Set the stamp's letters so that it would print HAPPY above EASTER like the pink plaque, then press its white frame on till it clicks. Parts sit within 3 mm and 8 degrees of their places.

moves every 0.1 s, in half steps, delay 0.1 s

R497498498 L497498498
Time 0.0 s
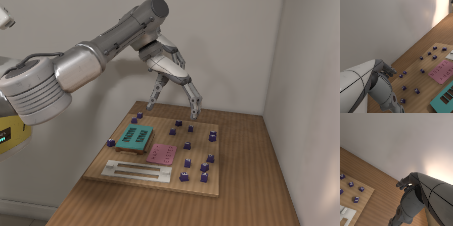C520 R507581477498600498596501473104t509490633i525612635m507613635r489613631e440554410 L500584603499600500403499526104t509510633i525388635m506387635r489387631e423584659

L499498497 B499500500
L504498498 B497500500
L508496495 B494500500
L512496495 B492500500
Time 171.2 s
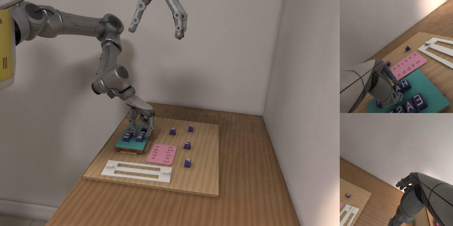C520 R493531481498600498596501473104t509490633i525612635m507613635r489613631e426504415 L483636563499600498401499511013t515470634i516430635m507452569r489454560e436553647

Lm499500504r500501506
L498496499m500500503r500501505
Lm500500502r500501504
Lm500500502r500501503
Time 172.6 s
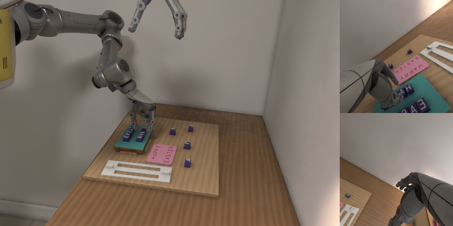C520 R492531481498600498596501473104t509490633i525612635m507613635r489613631e425504415 L484629562498600499400498509014t515471634i517427636m507453580r489457571e437549647

L519482479502466501500e542514460
L527486474502466501500
L531488472501466498500
L532490470501466498500
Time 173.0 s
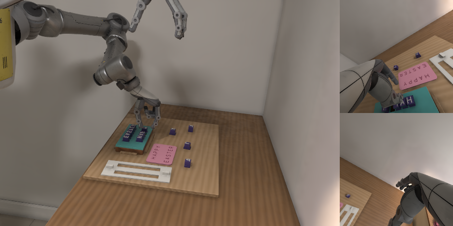C520 R493531481498600498596501473104t509490633i525612635m507613635r489613631e426504415 L489625558499600498401498485014t515471634i517427636m507453581r489457571e445551640

L535490465502464501500e551518437
L539494462502464501500
L542494460503466499500
L543494458503466499500
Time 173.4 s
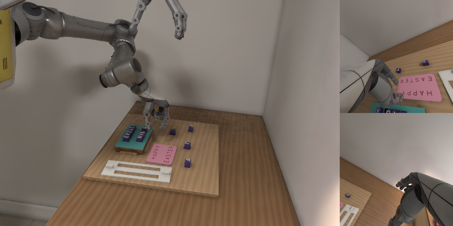C520 R493531481498600498596501473104t509490633i525612635m507613635r489613631e425505415 L497624551499600498408498460014t515471634i517427636m507453581r489457571e455556628

L542496457501466498500
L542498457501466498500
L543500458501466498500e531514421
L544502461501466498500
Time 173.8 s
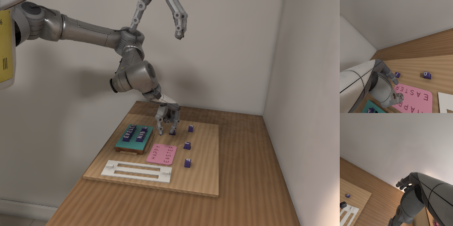C520 R493531481498600498596501473104t509490633i525612635m507613635r489613631e425505415 L507623543499600499422498438014t515471634i517427636m507453581r489457571e463561612

L540504463501466498500e528500421
L535508465500466500500e525492422
L533506468501466498500
L529506471501466498500e516496426
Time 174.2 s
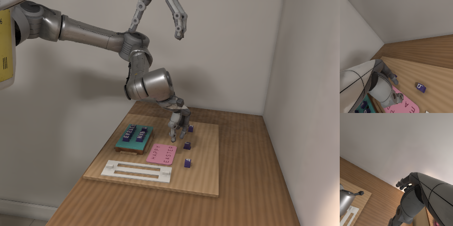C520 R493531480498600498596502473104t509490633i525612635m507613635r489613631e426504415 L517625535499600499441498420014t515471634i517427636m507453581r489457571e469561596

L524510475501466498500e515490428
L523508477501466498500
L517512482500466500500
L513518487500468500500
